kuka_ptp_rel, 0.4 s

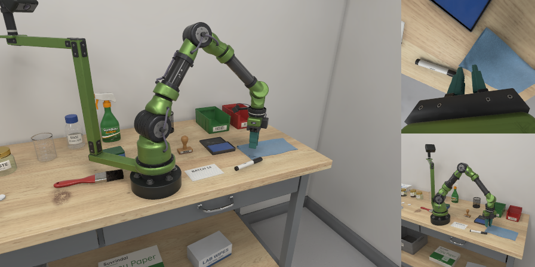R joints 23 30 -19 105 -1 54 26, 326 -259 58, 0 0 -100, 100 0 0, 21. Camera -656 -421 521, 85 34 -40, 37 -93 1

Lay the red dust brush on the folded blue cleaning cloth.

PTP_REL {A1 -1.33, A2 -2.57, A3 -0.51, A4 1.27, A5 -1.37, A6 1.40, A7 0.67}
